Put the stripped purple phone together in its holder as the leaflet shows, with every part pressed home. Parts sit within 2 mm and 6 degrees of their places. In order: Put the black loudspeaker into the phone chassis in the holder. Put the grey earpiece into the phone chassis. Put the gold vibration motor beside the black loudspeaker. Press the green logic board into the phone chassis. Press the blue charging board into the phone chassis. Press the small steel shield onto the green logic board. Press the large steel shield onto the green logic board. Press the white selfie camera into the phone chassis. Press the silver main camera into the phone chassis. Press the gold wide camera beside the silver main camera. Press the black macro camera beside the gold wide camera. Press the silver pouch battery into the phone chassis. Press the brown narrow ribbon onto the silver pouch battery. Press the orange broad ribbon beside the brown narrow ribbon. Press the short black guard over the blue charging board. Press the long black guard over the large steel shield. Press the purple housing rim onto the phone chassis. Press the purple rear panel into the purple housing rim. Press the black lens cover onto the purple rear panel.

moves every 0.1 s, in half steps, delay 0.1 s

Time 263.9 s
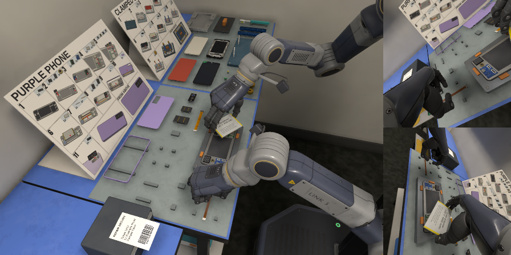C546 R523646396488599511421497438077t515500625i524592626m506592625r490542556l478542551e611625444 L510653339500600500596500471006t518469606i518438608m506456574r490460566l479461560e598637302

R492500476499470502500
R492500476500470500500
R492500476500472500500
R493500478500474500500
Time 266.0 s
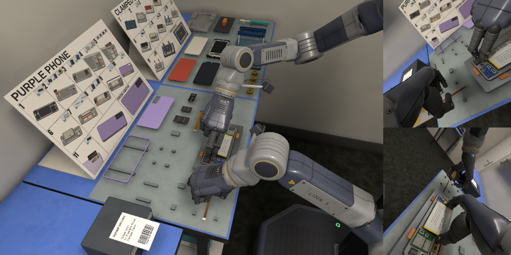C546 R517651381482598503470498405077t515500625i523592626m506592625r490543556l478542551e593615448 L510653339500600500596500471006t518469606i518438608m506456574r490460566l479461560e598637302

hold
R501502498
R501504498500498500500
hold
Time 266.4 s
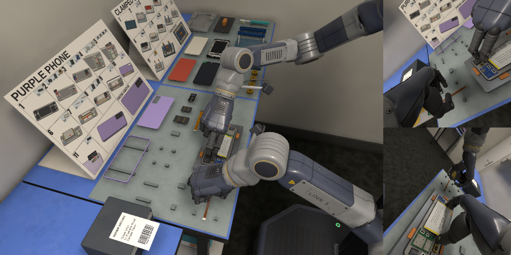C546 R517652381482598503470498405077t515500625i523592626m506592625r490543556l478542551e593616448 L510653339500600500596500471006t518469606i518438608m506456574r490460566l479461560e598637302

R503502499
hold
R502500501
hold
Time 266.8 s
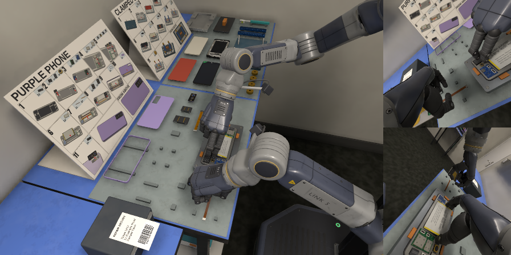C546 R517652381482598503471498404077t514500625i523592626m506592626r490543556l478542551e593616448 L510653339500600500596500471006t518469606i518438608m506456574r490460566l479461560e598637302

hold
R503498499
hold
hold
hold
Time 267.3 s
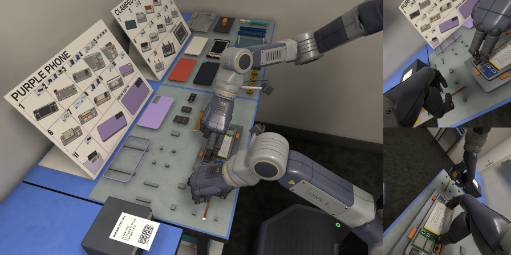C546 R517652381483598503471498404077t514500625i523592626m506592626r490543556l478542551e593616448 L510653339500600500596500471006t518469606i518438608m506456574r490460566l479461560e598637302

hold
R501498498
R501498498500502500500t501512501i499495500m500493500
Rt500504500i500498500m500498500
Rt500499500i500501500m500501500
Rt500498500i500502500m500502500
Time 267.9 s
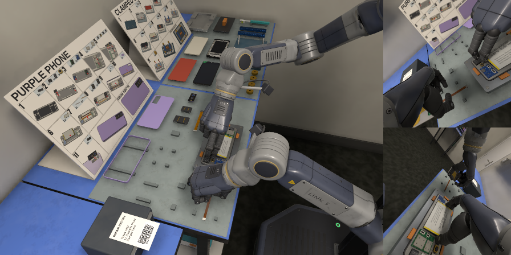C546 R517652381483598503470498405079t515499625i523592626m506592626r490543556l478542551e593616448 L510653339500600500596500471006t518469606i518438608m506456574r490460566l479461560e598637302

Rt500497500i500503500m500503500
hold
Rt500499500i500502500m500505500r500499502l500499501
Ri500503500r500498504l500498504
